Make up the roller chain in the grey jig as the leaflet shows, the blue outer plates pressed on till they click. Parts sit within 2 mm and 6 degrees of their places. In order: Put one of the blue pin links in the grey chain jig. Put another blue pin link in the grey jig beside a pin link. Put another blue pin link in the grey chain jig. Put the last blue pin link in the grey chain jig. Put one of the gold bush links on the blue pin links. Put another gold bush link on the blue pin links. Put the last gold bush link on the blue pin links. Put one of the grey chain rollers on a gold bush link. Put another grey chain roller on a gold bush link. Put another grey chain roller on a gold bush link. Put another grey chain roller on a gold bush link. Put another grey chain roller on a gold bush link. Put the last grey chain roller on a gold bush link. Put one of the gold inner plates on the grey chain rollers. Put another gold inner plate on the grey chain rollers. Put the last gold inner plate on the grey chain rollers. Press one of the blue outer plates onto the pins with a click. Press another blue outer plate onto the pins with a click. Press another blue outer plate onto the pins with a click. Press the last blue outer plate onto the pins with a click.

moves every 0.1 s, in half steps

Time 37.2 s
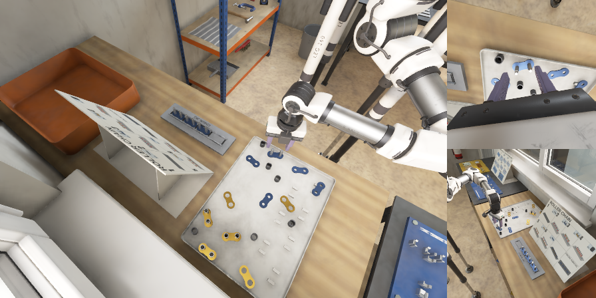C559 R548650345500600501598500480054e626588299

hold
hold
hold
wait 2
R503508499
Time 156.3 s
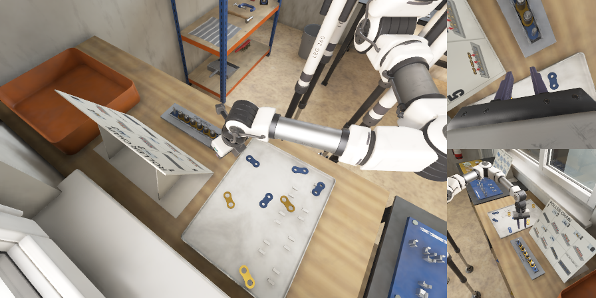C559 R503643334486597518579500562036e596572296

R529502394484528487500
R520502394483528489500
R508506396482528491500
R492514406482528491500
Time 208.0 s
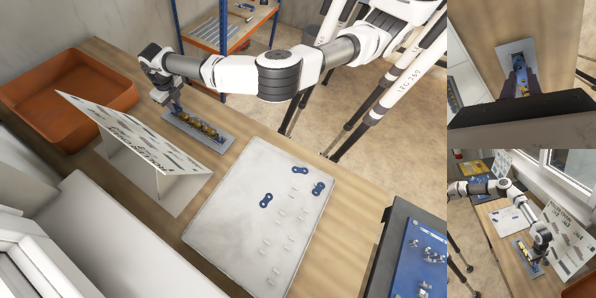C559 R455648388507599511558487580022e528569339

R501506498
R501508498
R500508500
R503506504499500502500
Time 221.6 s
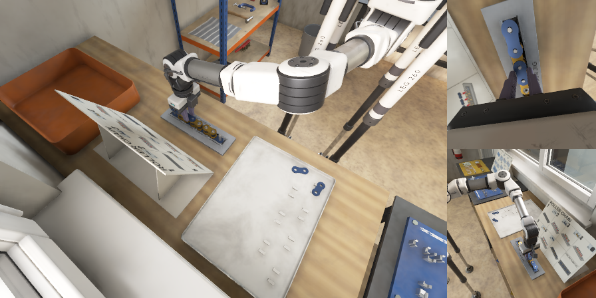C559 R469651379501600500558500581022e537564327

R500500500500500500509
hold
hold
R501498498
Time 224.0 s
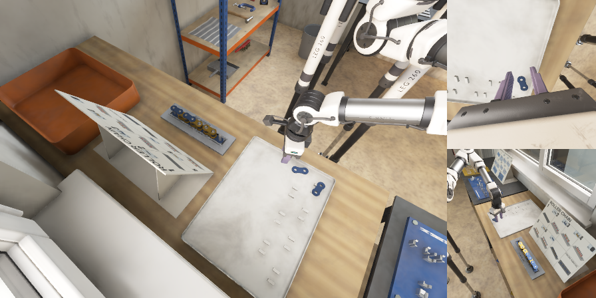C559 R554647334500600500520500598035e628547303

R564512467501490498500e587520524
R533516483e545534509
R512514495498498499500
R504508497
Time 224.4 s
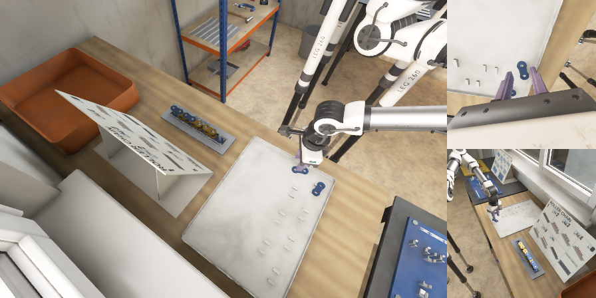C559 R563650329500600500515500599035e641551306

R501502498
hold
hold
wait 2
R500512500
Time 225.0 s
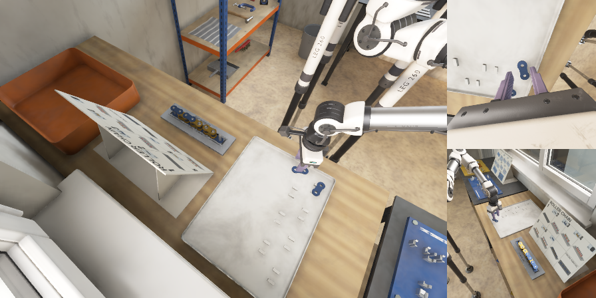C559 R563650329500600500515500599035e641551306

R500526500502500501500
R499538502
R500542500
R500538500
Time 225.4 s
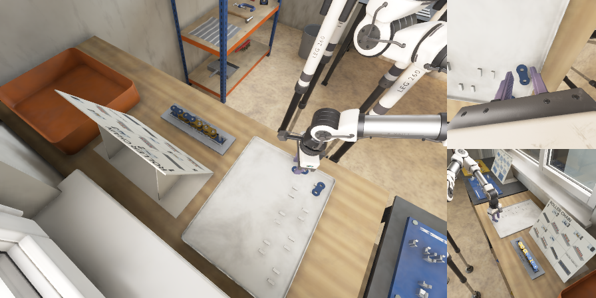C559 R563657329500600501515499599035e639556304

R500530500
R499518502
R500510500
hold
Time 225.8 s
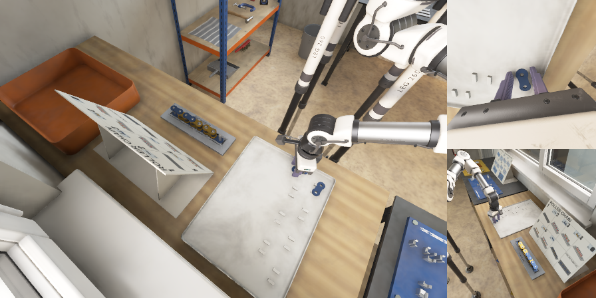C559 R563661329500600501515499599035e638560303

hold
R500500500500500500465
hold
hold
hold
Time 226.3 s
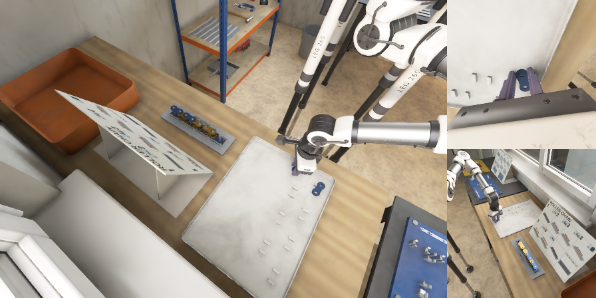C559 R563661329500600501515499599025e638560303

hold
hold
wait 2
R497476501
R491452504
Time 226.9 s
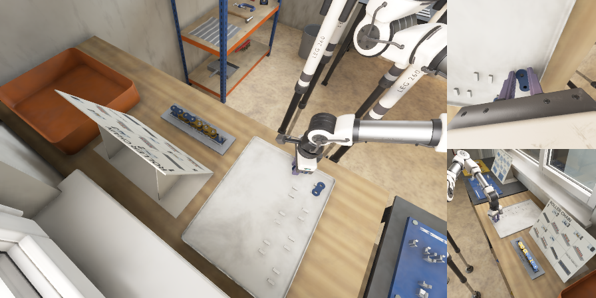C559 R563658329500600501515499599025e639559303

R469430516500502500500
R445424528503506499500
R422438539503510499500
R404462548504514500500
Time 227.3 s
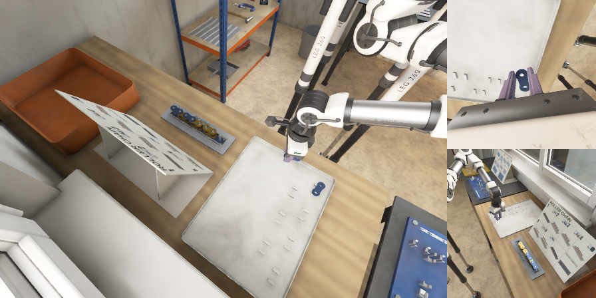C559 R551645336500600502520498598025e630551302

R395482552504518500500
R394494554505518498500
R394500554504518500500
R394500554504518500500
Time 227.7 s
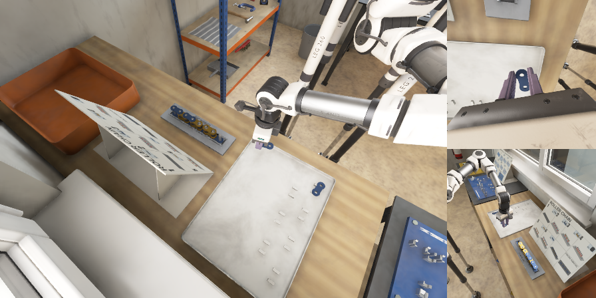C559 R529644346502600505532495595025e603555297

R394498554504518500500
R394498554504516500500
R395500552504516500500
R397500553504518500500
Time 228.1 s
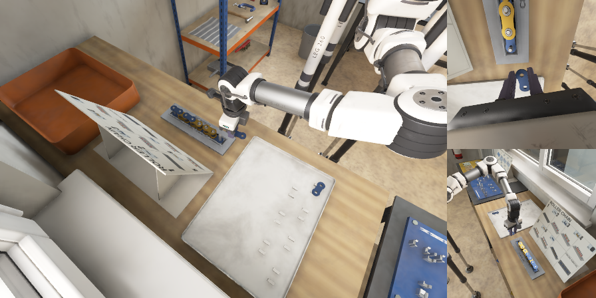C559 R507644357504600508543491590025e578560301

R397500553504518500500
R397502553504518497500
R398506551504516497500
R404510548503516499500
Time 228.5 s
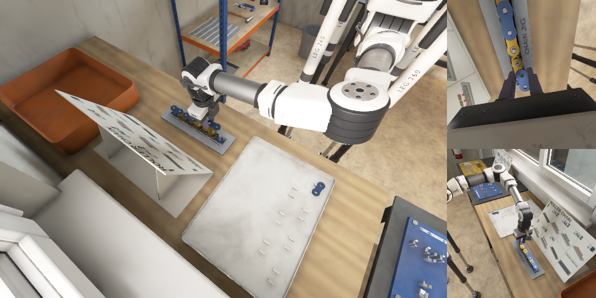C559 R486645368507599510554488583025e556565311

R431516534502512501500
R461520520502508501500
R483516507
R493506501
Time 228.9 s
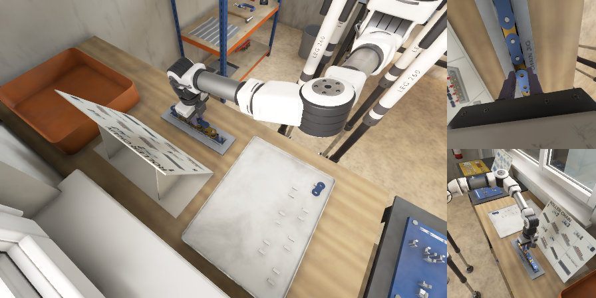C559 R478648372507599510558487580025e547569317

R498502499
hold
hold
R500500500
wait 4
R500502500
R499504502
R500508500
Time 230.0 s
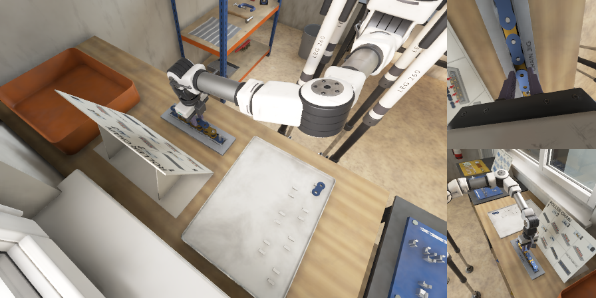C559 R478648372507599510558487580025e546569317

R500508500
R501506503499500502500
R501502503493502505500
R501502503485502512500
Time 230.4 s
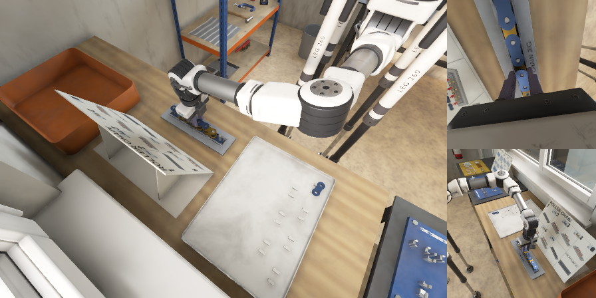C559 R478650372506599509559490580025e546569317

R499504502483500512500
R500506500
R500510500
R500512500
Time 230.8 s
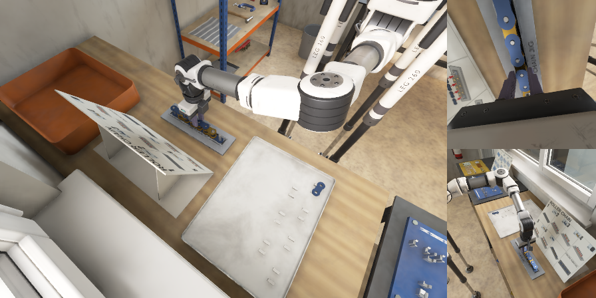C559 R478651372501600501559499581025e546567318

R498508499
hold
hold
R499500502
